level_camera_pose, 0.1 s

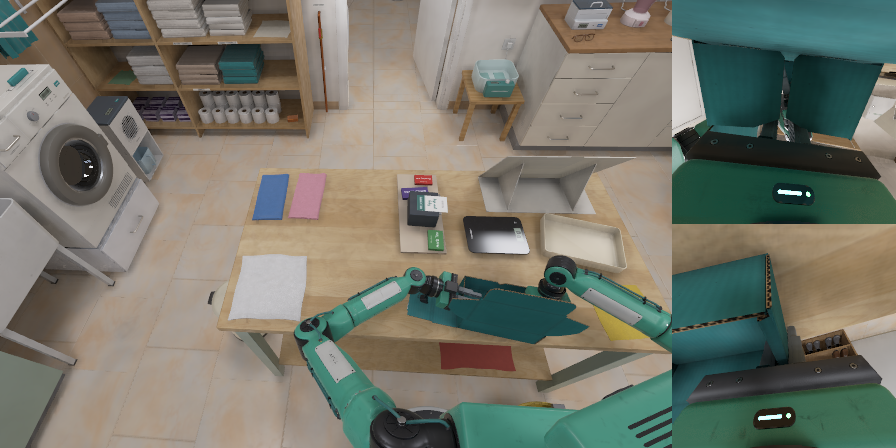R 584 1077 371, -6 93 -37, 97 -3 -24, 11. L 400 1035 430, 95 14 -26, 28 -7 96, 15. Base. Camera 1988, -4 81 58, 100 5 0
R646769343494593463597497476011 L600759358595514474528493596015 B500500500

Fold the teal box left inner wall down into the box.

R646770342495593463597496477010 L600760357596513474527494596017
